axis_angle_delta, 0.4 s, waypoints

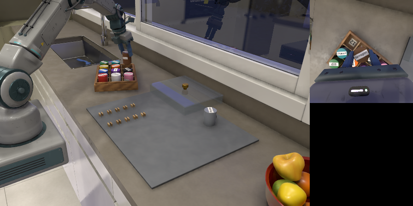R 658 376 139, 31 9 -95, 28 -96 0, 45. Base. Camera 12 -847 563, 49 74 -46, 83 -56 0

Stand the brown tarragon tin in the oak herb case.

position: 0.1 0.1 -5.7; rotation: -0.67 0.74 -0.04 0.1; gripper: 3.5
base: 0.0 0.0 0.0
